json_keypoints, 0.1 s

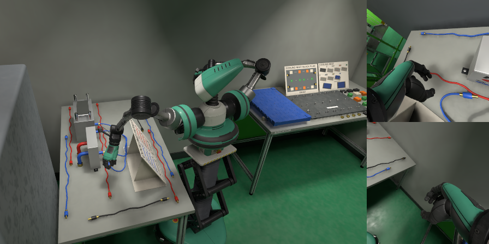R 415 -201 1204, 0 0 -100, 100 0 0, 28, tips 15 25 124, 21 68 125, 4 68 126, -12 69 122, -28 71 109. L 201 565 959, 15 -15 -98, 58 -79 21, 28, tips 15 -25 125, 24 -68 125, 7 -68 125, -10 -41 66, -21 -39 59. Base. Camera -980 947 2093, 66 -50 -56, -56 -83 8
{"right": {"points": [415.1, -200.8, 1323.9, 390.9, -200.8, 1204.0, 438.8, -200.8, 1203.9], "thumb": [15.2, 25.4, 124.5], "index": [21.0, 68.4, 125.4], "middle": [4.1, 68.1, 125.6], "ring": [-12.4, 68.9, 121.7], "little": [-27.9, 71.4, 109.2]}, "left": {"points": [183.3, 582.9, 1076.2, 214.8, 545.7, 963.9, 186.9, 583.7, 953.9], "thumb": [15.1, -25.3, 124.5], "index": [23.8, -68.5, 125.3], "middle": [6.5, -68.4, 125.5], "ring": [-9.7, -40.7, 65.7], "little": [-21.1, -38.7, 59.4]}, "base": [0.0, 0.0, 0.000]}

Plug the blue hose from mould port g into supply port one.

{"right": {"points": [414.7, -201.1, 1324.0, 390.6, -201.1, 1204.1, 438.3, -201.1, 1204.0], "thumb": [14.6, 25.0, 124.9], "index": [21.0, 67.9, 125.4], "middle": [4.1, 68.3, 125.7], "ring": [-12.5, 68.9, 121.8], "little": [-27.9, 71.2, 109.2]}, "left": {"points": [180.5, 580.7, 1072.5, 219.6, 544.2, 962.4, 196.6, 585.0, 951.2], "thumb": [15.1, -25.9, 123.9], "middle": [6.5, -68.3, 126.1], "little": [-20.9, -38.7, 59.5]}, "base": [-0.2, 0.0, 0.000]}
